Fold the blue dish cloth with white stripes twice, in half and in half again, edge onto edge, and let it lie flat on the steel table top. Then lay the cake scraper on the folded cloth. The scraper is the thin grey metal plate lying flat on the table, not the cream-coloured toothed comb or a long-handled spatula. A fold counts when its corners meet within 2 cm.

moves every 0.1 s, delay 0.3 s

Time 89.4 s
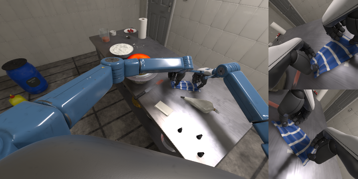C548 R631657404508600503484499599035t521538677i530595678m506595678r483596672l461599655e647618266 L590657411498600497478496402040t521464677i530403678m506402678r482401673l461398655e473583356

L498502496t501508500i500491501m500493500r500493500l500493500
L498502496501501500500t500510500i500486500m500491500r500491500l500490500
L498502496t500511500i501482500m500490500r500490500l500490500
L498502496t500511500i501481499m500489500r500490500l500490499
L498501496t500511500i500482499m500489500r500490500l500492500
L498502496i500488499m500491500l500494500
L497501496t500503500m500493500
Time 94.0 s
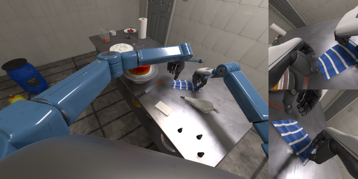C548 R631657404508600503484499599036t521538677i529595678m506595678r483596672l461599655e647618266 L586644418498600492476492403059t521474676i529392678m506393678r482392673l461390655e471576358

L500503499t500495500i500504500m500505500r500506500l500504500
L502506499500499500500t500492500i500507500m500508500r500509500l500507500
L503510499501499501500t500490500i500510500m500510500r500510500l500510500
L504512498501499501500t500490500i500510500m500510500r500510500l500510500
L503512499501499501500t500491500i500510500m500505500l500510500
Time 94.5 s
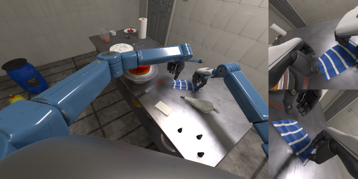C548 R631656404508600503484498599035t522538677i530595678m506595678r483596672l461599655e647618266 L586644418498600493476492403056t521471676i529393678m506395678r482395673l461391655e470576359

L502511499502499501500t500498500i500504500m500504500r500505500l501505500
Rt500498501 L501510499t500498500i500504500m500504500l501504500
Ri500501500 L501510499i500501500m500501500
L500509500t501486497i500507499m500502499
L500509499t500499500i500501500m500501500
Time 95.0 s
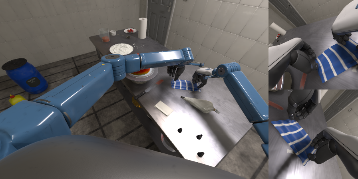C548 R631656404508600503484498599035t522538677i530595678m506595678r483596672l461599655e647618266 L588651418496600494478493403029t521458676i529408678m506407678r482409673l461406655e475579357

L499507499t500497500i500502500m500502500
L498506499t501489497i500506498m500505499
Lt500501500i500499500m499500500r500501500l500501500
Lt499507502m500499501r500500499l500500499
Ll500499500
